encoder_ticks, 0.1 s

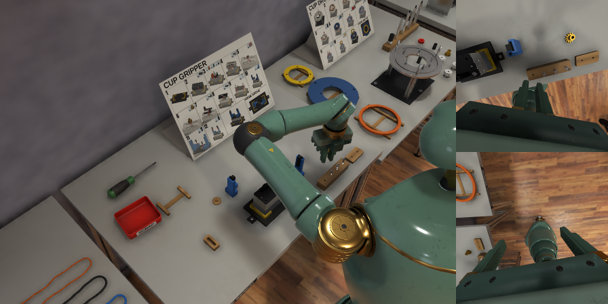R joints 141 84 -111 131 -119 130 -129, 330 -360 232, -1 0 -100, -77 -64 0, 110. L joints 108 27 -99 109 -114 99 53, 431 75 135, -1 -1 -100, 3 -100 1, 15. Torso joints 304. Base. Camera -325 598 1184, 62 -17 -76, -26 -97 0
3651,3003,788,3537,692,3527,583,110,3274,2351,925,3292,753,3180,2651,15,304,0,0,2048

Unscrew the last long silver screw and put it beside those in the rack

3652,3003,788,3537,692,3528,583,110,3305,2391,892,3326,777,3149,2356,15,304,0,0,2048
